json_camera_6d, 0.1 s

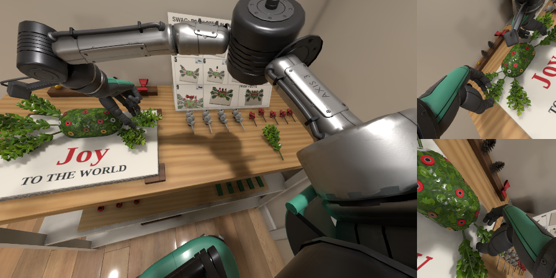R -228 -64 422, 30 66 69, -21 -66 72, 51, tips 15 14 125, 24 80 126, 7 80 126, -10 40 65, -22 39 59. L -465 -53 272, -13 57 81, -21 79 -58, 22, tips 15 -28 124, 24 -65 126, 6 -65 125, -10 -40 66, -22 -39 60. Base. Head -30 36. Camera 1160, 14 -63 -76
{"right": {"position": [-0.228, -0.064, 0.422], "rotation": [-0.931, 0.361, 0.057, -0.212, -0.661, 0.720], "gripper": 0.051, "thumb": [0.015, 0.014, 0.125], "index": [0.024, 0.080, 0.126], "middle": [0.007, 0.080, 0.126], "ring": [-0.010, 0.040, 0.065], "little": [-0.022, 0.039, 0.059]}, "left": {"position": [-0.465, -0.053, 0.272], "rotation": [0.969, 0.246, -0.022, -0.213, 0.786, -0.581], "gripper": 0.022, "thumb": [0.015, -0.028, 0.124], "index": [0.024, -0.065, 0.126], "middle": [0.006, -0.065, 0.125], "ring": [-0.010, -0.040, 0.066], "little": [-0.022, -0.039, 0.060]}, "base": [0.000, 0.000, 0.000], "head": [-0.523, 0.629]}

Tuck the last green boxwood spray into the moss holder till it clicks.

{"right": {"position": [-0.232, -0.074, 0.412], "rotation": [-0.931, 0.361, 0.057, -0.212, -0.661, 0.719], "gripper": 0.051, "thumb": [0.015, 0.013, 0.125], "index": [0.024, 0.080, 0.126], "middle": [0.007, 0.080, 0.126], "ring": [-0.010, 0.040, 0.066], "little": [-0.021, 0.039, 0.060]}, "left": {"position": [-0.465, -0.053, 0.272], "rotation": [0.969, 0.246, -0.022, -0.213, 0.786, -0.581], "gripper": 0.022, "thumb": [0.015, -0.028, 0.124], "index": [0.024, -0.066, 0.125], "middle": [0.006, -0.065, 0.125], "ring": [-0.010, -0.040, 0.066], "little": [-0.021, -0.039, 0.060]}, "base": [0.000, 0.000, 0.000], "head": [-0.521, 0.629]}
